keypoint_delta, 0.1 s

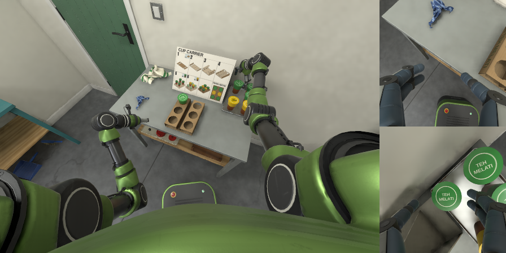R 369 625 759, 10 96 25, 51 17 -85, 94, tips 0 -56 145, 12 54 147, -12 55 147. L -302 636 397, -8 87 49, 99 0 15, 69, tips 0 44 144, 12 -43 145, -12 -42 145. Base. Head -6 60. Camera 1536, 0 87 50, 100 0 0

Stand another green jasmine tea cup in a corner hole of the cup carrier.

R499532500502501496498499503t500500500i500500500m500500499 L500500500505500500496500499t500500500i500500500m500500500 B500500500 E499500
